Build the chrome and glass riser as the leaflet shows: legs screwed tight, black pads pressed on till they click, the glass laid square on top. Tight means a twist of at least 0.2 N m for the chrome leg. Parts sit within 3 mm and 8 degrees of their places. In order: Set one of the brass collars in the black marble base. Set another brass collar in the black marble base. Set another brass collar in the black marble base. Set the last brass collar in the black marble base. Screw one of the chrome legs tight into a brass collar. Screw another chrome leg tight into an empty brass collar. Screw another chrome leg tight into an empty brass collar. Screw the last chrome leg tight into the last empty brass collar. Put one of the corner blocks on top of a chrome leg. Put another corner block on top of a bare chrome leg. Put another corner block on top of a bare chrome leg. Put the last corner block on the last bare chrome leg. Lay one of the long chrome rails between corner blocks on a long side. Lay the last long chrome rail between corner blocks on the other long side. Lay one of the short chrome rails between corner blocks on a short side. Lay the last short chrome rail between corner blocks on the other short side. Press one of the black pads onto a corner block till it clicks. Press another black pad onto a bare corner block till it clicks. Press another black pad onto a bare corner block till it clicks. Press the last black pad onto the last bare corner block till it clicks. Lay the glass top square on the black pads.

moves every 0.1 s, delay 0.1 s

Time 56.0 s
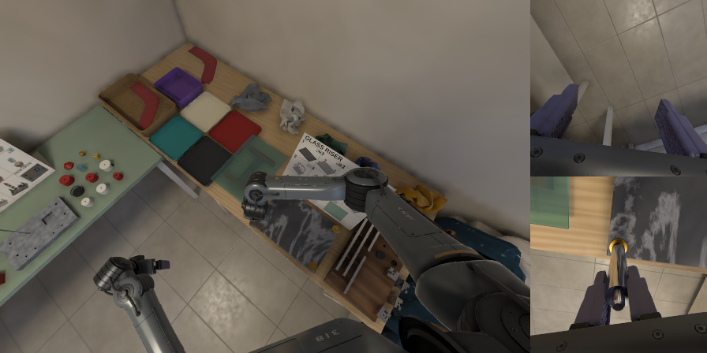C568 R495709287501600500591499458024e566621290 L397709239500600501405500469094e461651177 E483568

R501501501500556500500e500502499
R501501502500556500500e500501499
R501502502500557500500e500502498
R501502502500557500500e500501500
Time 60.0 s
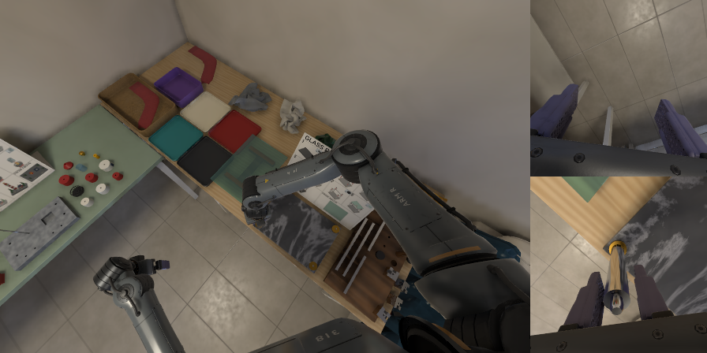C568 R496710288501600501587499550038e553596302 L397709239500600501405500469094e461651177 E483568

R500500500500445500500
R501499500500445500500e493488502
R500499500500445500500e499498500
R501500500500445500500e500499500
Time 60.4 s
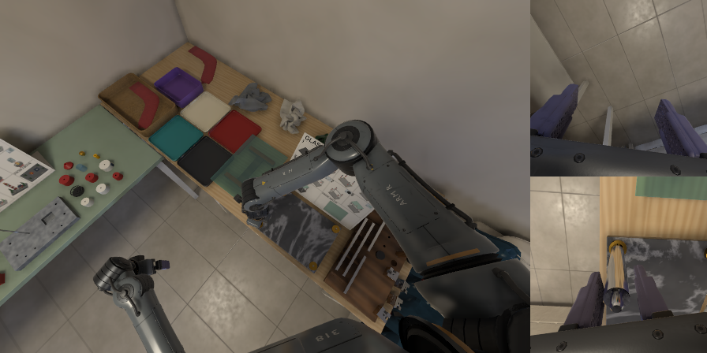C568 R496709288500600502531499595038e549592303 L397709239500600501405500469094e461651177 E483568

R500501500500445500500e500500500
R499500500500445500500e500501500
R500500500500445500500e499499500
R500500500500445500500e497498500
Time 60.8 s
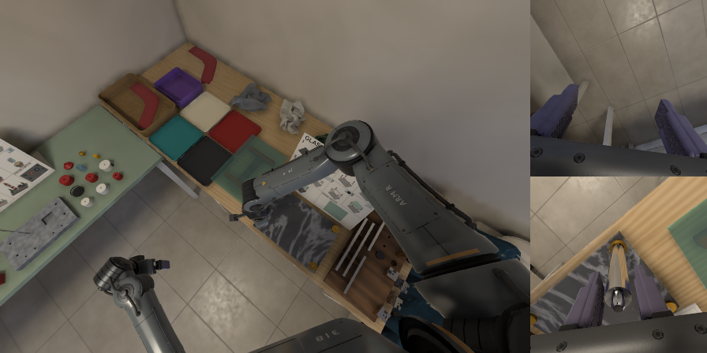C568 R496710288499600501441498581038e549592303 L397709239500600501405500469094e461651177 E483568

R499500500500445500500
R499500500500445500500
R499499501500445500500
R500500500500448499475
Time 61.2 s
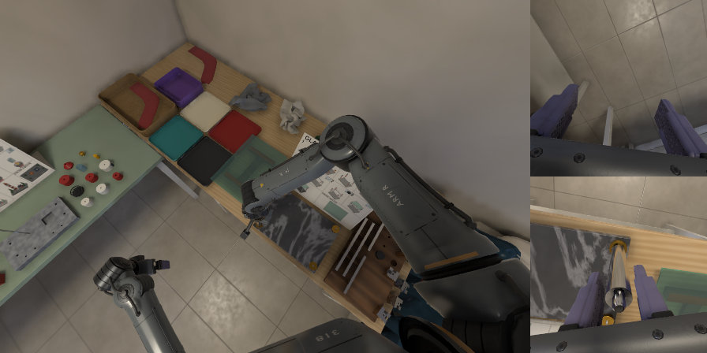C568 R496710288498600500401498510038e543586303 L397709239500600501405500469094e461651177 E483568

R500500499500464500500e476482495
R500500499500483500500e477482494
R500500500500494500500
R500500500
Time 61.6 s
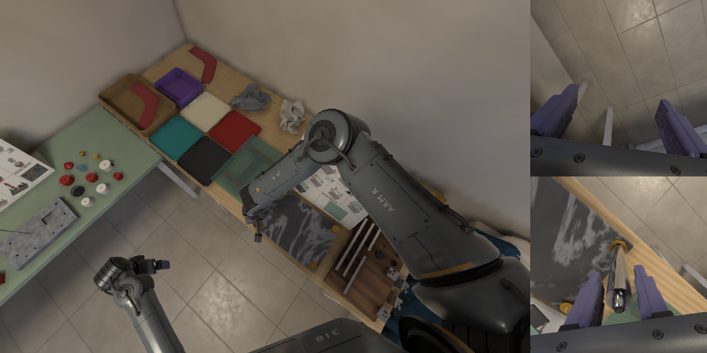C568 R496710288499600500403499476035e536580301 L397709239500600501405500469094e461651177 E483568

hold
hold
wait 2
R501500501500524500500
R501500500500548500500e525522506
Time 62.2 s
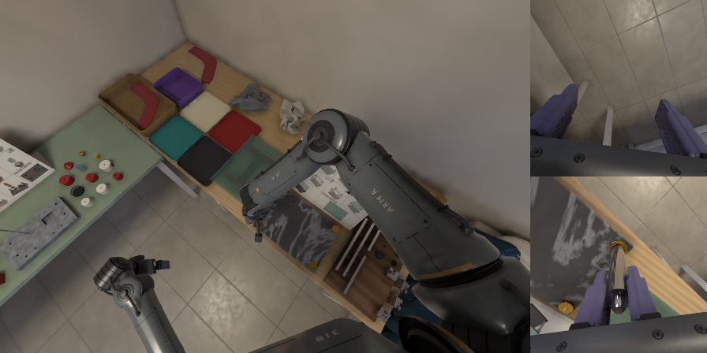C568 R495710288499600499403499475024e535580301 L397709239500600501405500469094e461651177 E483568

R501500500500557500500e537533506
R501500500499558500500e536532503
R501500501499557501500
R501500501500557501500
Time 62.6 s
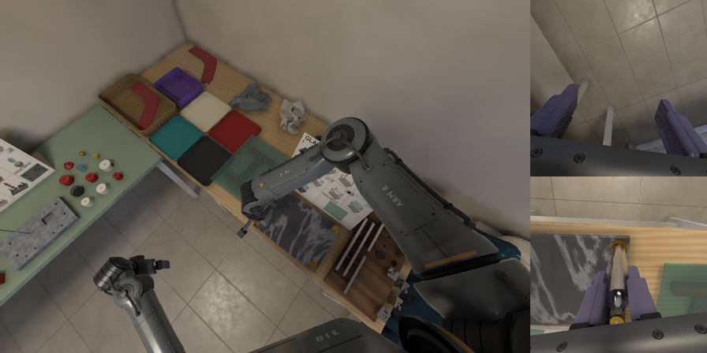C568 R496710288499600501414499552024e547591303 L397709239500600501405500469094e461651177 E483568

R501500501500558501500
R501500501500557501500
R501500501500557501500
R501500501500557501500
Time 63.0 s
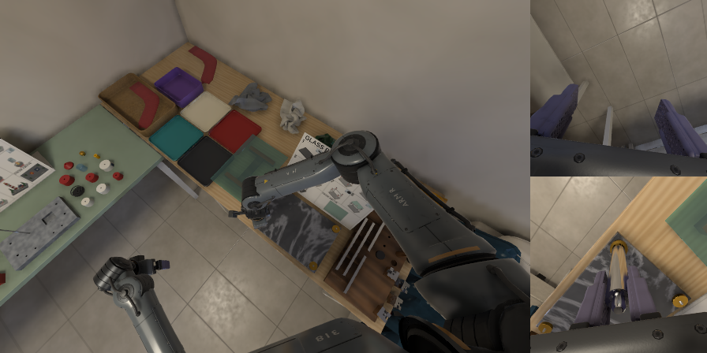C568 R496710288500600501495499600024e556602301 L396709239500600501405500469094e461651177 E483568

R501500501500558501500
R501500501500558501500
R501500501501557501500e509512495
R501500501501557500500
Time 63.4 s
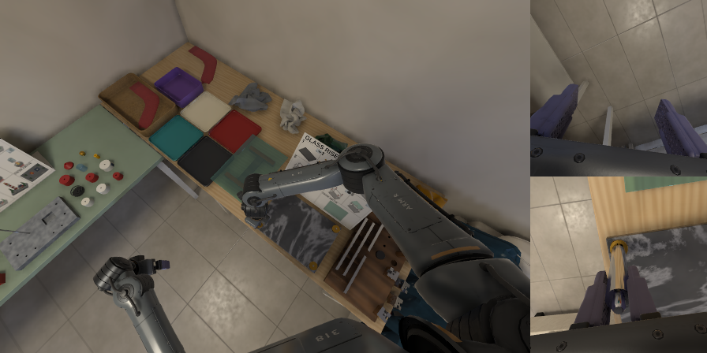C568 R496710287501600501573499568024e560609298 L396709239500600501405500469094e461651177 E483568

R501500501501558500500
R502500501501557500500
R502500501501557500500
R502500501501557500500
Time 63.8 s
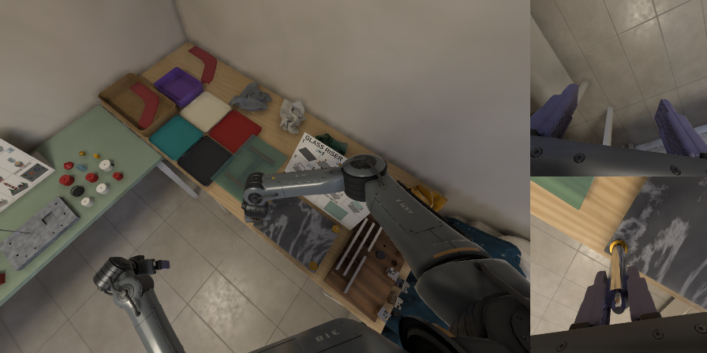C568 R496710287501600500600499498024e563614295 L396709239500600501405500469094e461651177 E483568

R501500501501557500500
R501500501500557500500
R501500501500557500500e503508493
R502500501500557500500e501503497
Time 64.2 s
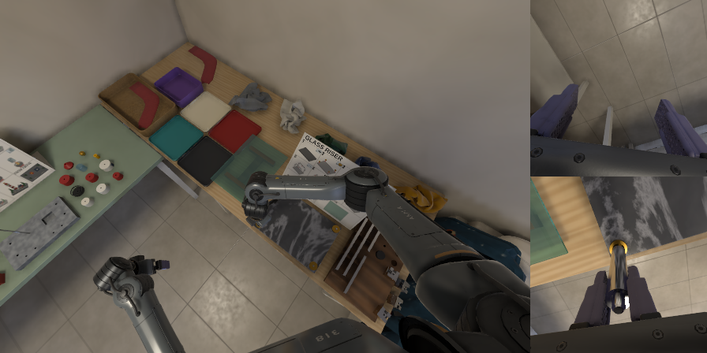C568 R495710287501600499563499423024e566621290 L396709239500600501405500469094e461651177 E483568

R502500501500557500500e501503497
R502500501500557500500e501501500
R502500501500557500500e500499502
R502500501500558500500e500500500
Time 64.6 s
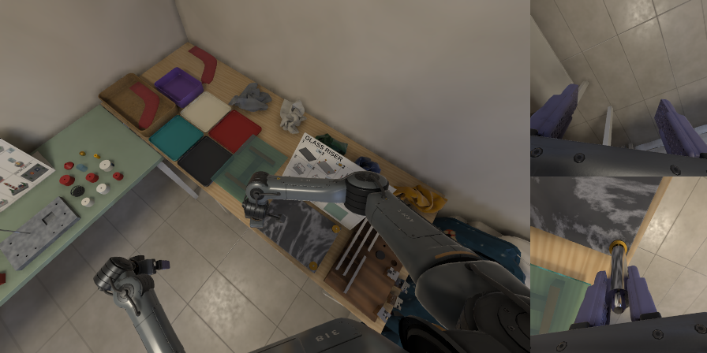C568 R495710288500600499482499402024e566622289 L396709239500600501405500469094e461651177 E483568

R502500501500558500500e500499500
R502500501500557500500e501502498
R502500501500557500500
R501500501500554500514
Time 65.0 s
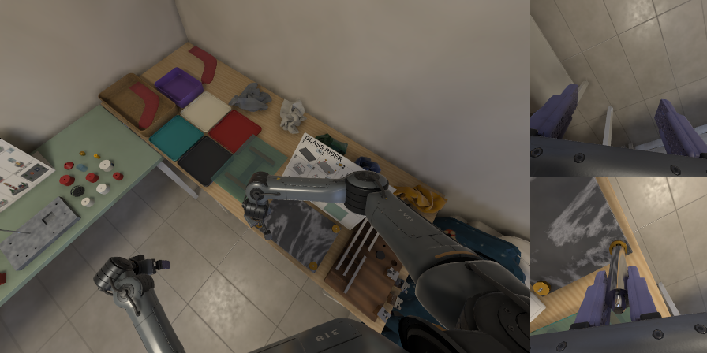C568 R495710288499600499413499451024e567623289 L396709239500600501405500469094e461651177 E483568

R501500501500537500500
R501500501500518500500
R501500501500507500500
hold
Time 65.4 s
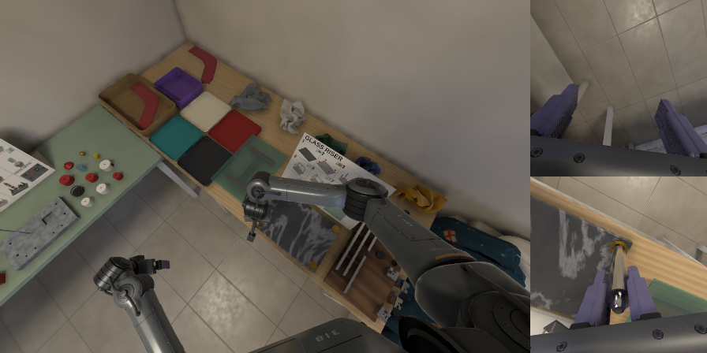C568 R496710288499600500400499506024e567627285 L396709239500600501405500469094e461651177 E483568

hold
hold
hold
hold
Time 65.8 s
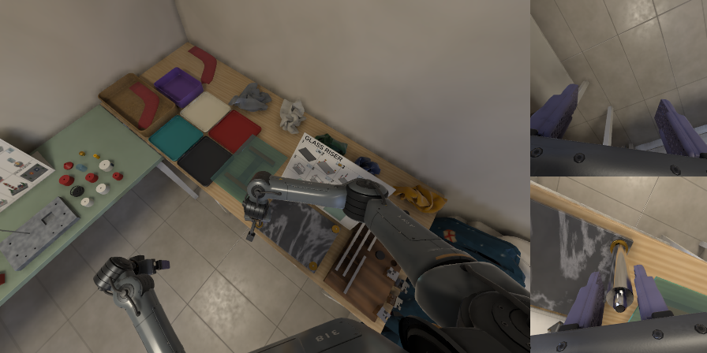C568 R496710288499600500400499507038e567627285 L397709239500600501405500469094e461651177 E483568

R499500500500475500500
R499500500500451500500e497487512
R500500500500444500500
R501499500500443500500
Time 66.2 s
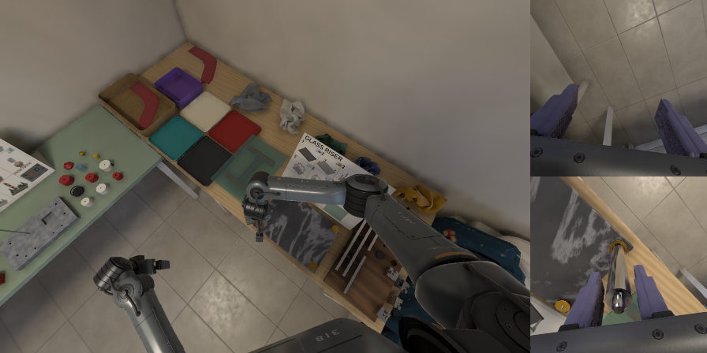C568 R495710288499600499408499461038e567624287 L397709239500600501405500469094e461651177 E483568

R501499500500442500500
R500499500500443500500e494483513
R500500500500443500500
R500500500500443500500
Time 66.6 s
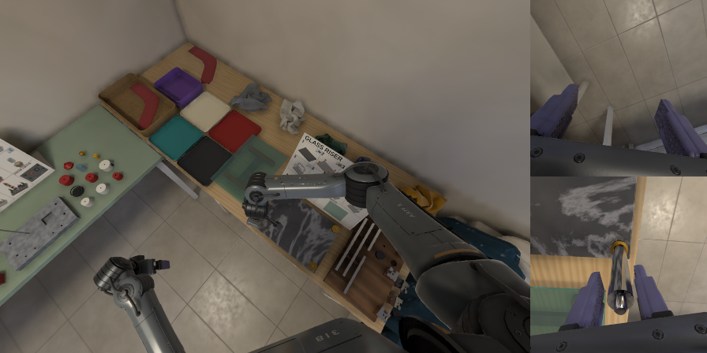C568 R496710288500600499471499404038e565618292 L397709239500600501405500469094e461651177 E483568

R500500499500443499500
R500499500500442499500
R499499500500442500500e491481510
R500499500500443500500
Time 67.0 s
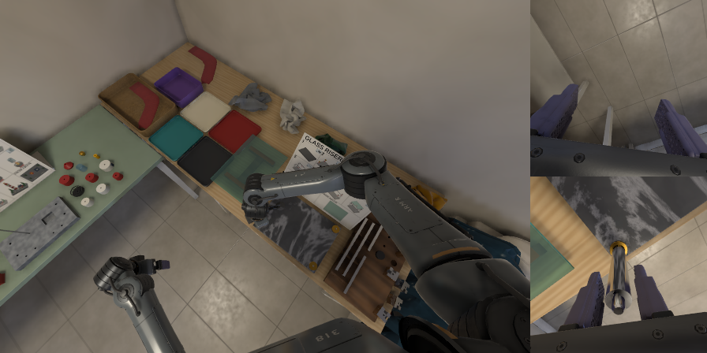C568 R496710288501600500555499416038e562611297 L397709239500600501405500469094e461651177 E483568

R500500500500443500500
R500500500500443500500
R500500500500443500500e487482507
R500500501500443500500
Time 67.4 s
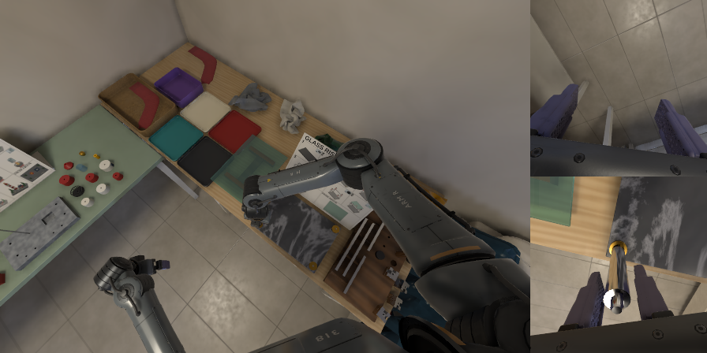C568 R496710287501600501599499488038e558604300 L397709239500600501405500469094e461651177 E483568

R500499501500443500500
R500499500500443500500
R500500499500442500500
R499501499500442500500e488488501
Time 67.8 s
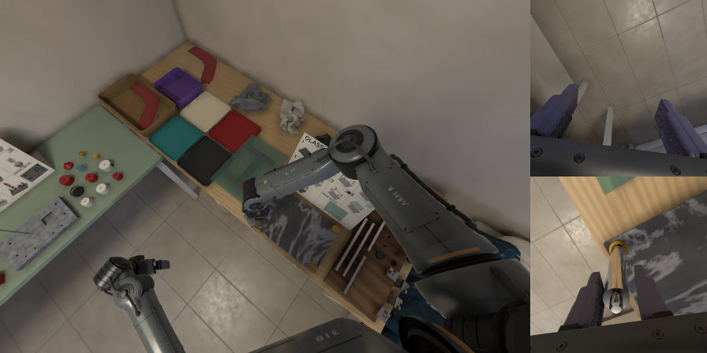C568 R496710288500600502565499576038e550593303 L397709239500600501405500469094e461651177 E483568

R499501500500443500500e495496500
R500500500500444500500e501501500
R501499500500443500500e501501500
R500499500500442499500e499499500
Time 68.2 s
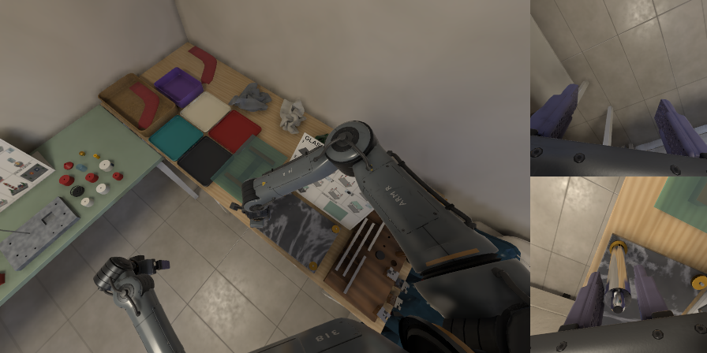C568 R496710288499600501495499600038e549592303 L397709239500600501405500469094e461651177 E483568

R500500500500442500500e499500500
R500500500500443500500e500501500
R501500500500443500500
R500500500500442500500
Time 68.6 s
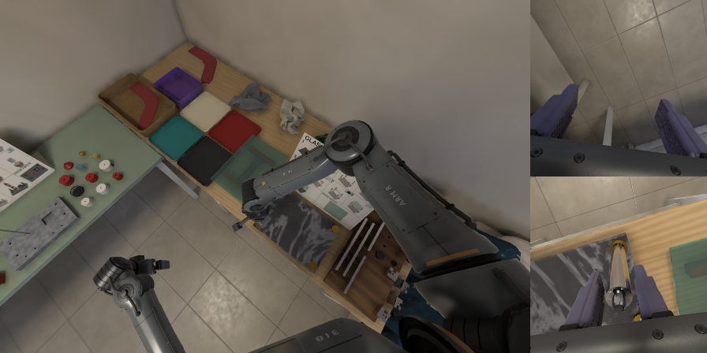C568 R496710288499600500420499560038e549592303 L397709239500600501405500469094e461651177 E483568

R499500500500442500500
R499500499500446500475e473478496
R500500500500463500500e471477494
R501500501500482500500e477481494
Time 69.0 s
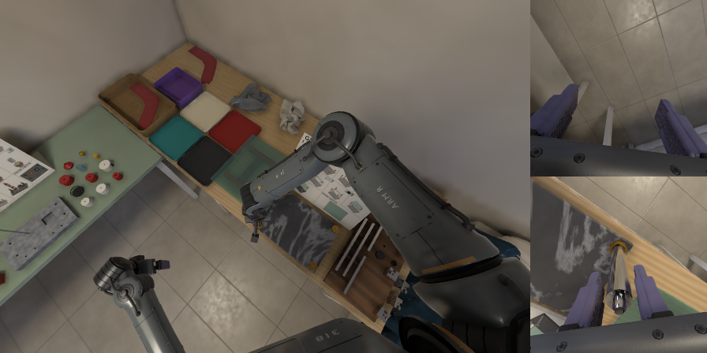C568 R495710287499600499401499483038e540584302 L397709239500600501405500469094e461651177 E483568

hold
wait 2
R502500500500500499500
hold
hold
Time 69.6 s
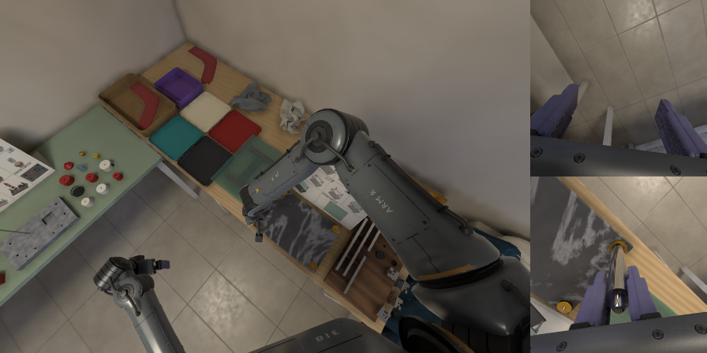C568 R495710288499600499404499474024e534579301 L397709239500600501405500469094e461651177 E483568

R502500500500523500500
R502500500500546500500e526522507
R501500500499555500500e537533507
R502500500499556500500
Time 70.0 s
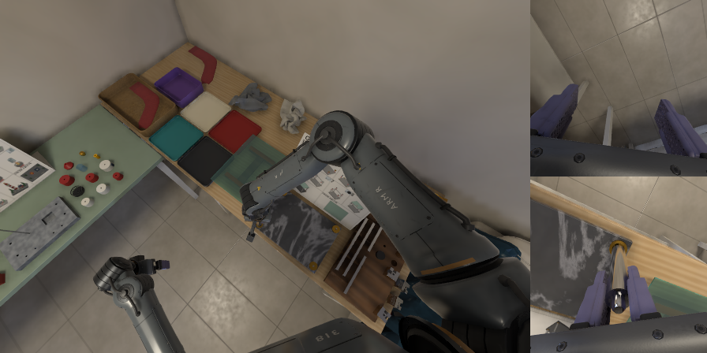C568 R496710288499600500404499527024e543587303 L397709239500600501405500469094e461651177 E483568

R502500500499556500500
R501500500500555501500
R501500500500555501500
R501500500500556501500
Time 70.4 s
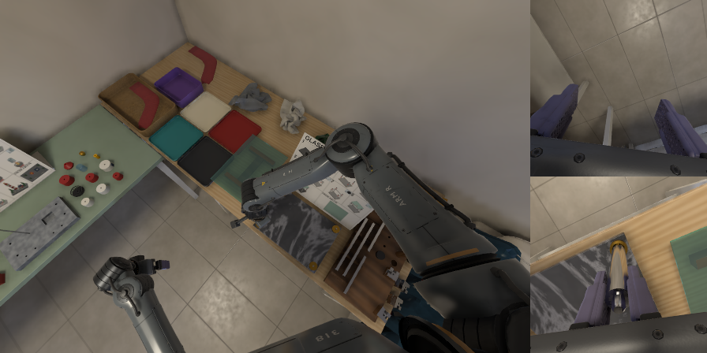C568 R496710288499600501446499584024e549594303 L397709239500600501405500469094e461651177 E483568

R501500501500556501500
R501500501500556501500
R500500500500555501500
R500500500500555501500
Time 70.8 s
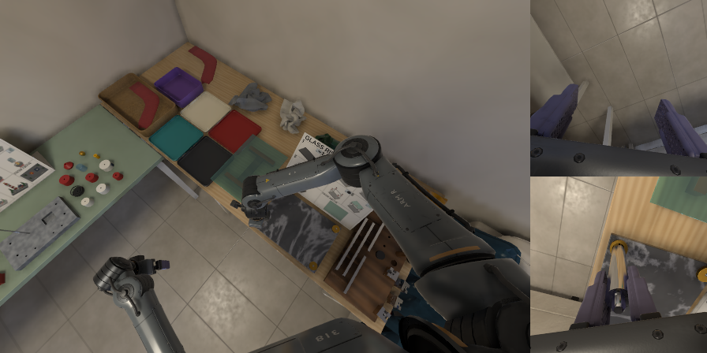C568 R496710287500600501527499596024e556602301 L397709239500600501405500469094e461651177 E483568

R500500500500555501500
R500500501501555501500e510513494
R500500501501555500500
R501500501501554500500
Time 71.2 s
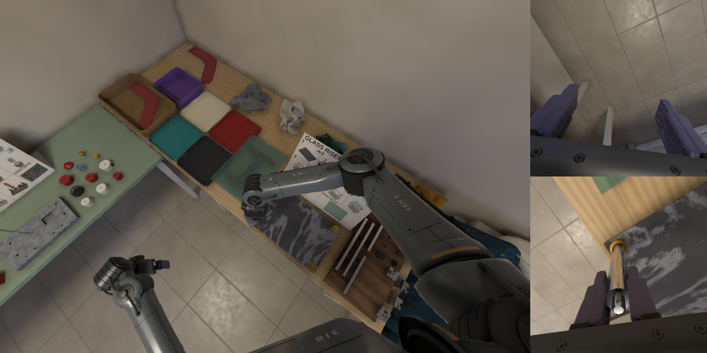C568 R496710287501600501589499545024e560609298 L397709239500600501405500469094e461651177 E483568

R501500501501554500500
R501501501501554500500
R501501501501555500500
R501501501501555500500
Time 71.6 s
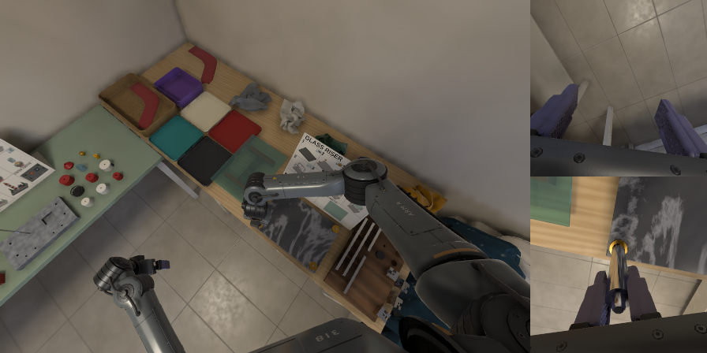C568 R495710287501600500594499465024e564616294 L397709239500600501405500469094e461651177 E483568

R501501501501554500500
R501500501500554500500e504511491
R501500501500555500500e502506495
R501500501500555500500e501504497
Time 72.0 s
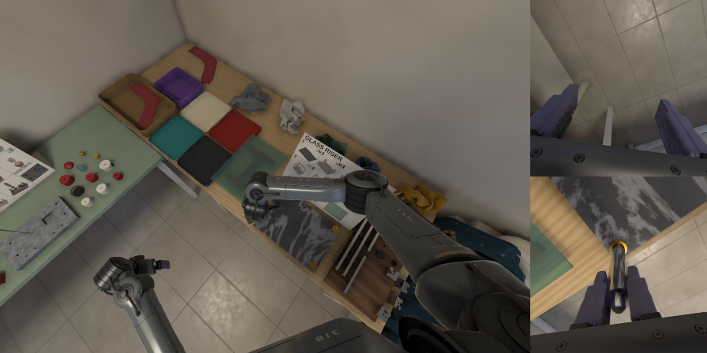C568 R495710287501600499537499407024e566622289 L397709239500600501405500469094e461651177 E483568

R501500501500554500500e501501499
R501500501500554500500e500499501
R501501501500555500500e500498502
R502501501500553500500e500501500
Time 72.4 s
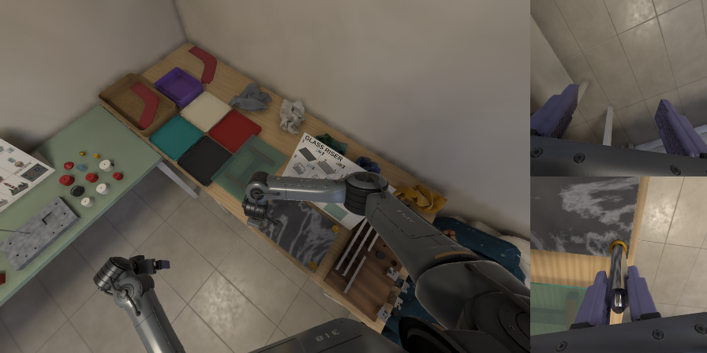C568 R495710288500600499456499410024e566623288 L397709239500600501405500469094e461650177 E483568

R501501501500542500500
R501501501500530500500
R501501500500525500500
R501501500500524500500
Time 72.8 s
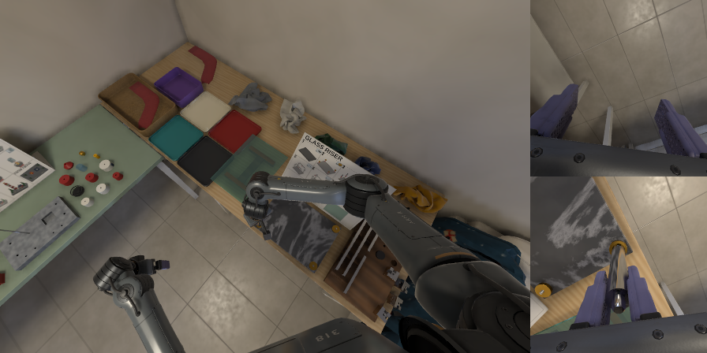C568 R495710288499600499412499452024e567625287 L397709239500600501405500469094e461651177 E483568

R500500501500492500500
R500500501
hold
hold
